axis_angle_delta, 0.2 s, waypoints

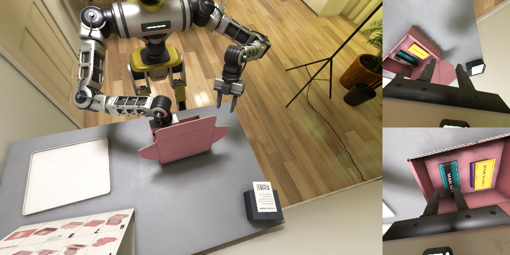R 462 -62 105, 8 1 -100, -3 100 1, 34. L 451 201 215, 39 -10 -91, 71 67 23, 49. Base. Camera 799 -104 801, -44 20 -87, 31 95 6

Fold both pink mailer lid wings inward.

right position: -0.4 -2.6 2.8; rotation: 0.20 -0.47 0.86 7.3; gripper: 3.9
left position: 1.0 -3.0 2.6; rotation: 0.62 -0.37 -0.69 9.3; gripper: 5.2
base: 0.0 0.0 0.0
